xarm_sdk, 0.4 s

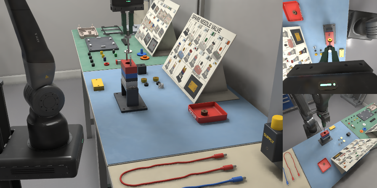R 364 97 288, 0 0 -100, -98 -20 0, 11. Base. Camera 363 -1150 598, 3 91 -41, 100 -4 -1
arm.set_servo_cartesian([364.4, 96.7, 287.7, -179.9, 0.0, -78.4])
arm.set_gripper_position(83)
base.move(0.0, 0.0, 0.0)

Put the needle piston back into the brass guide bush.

arm.set_servo_cartesian([363.5, 96.7, 252.0, -179.8, -0.2, -78.4])
arm.set_gripper_position(53)
base.move(0.0, 0.1, 0.0)
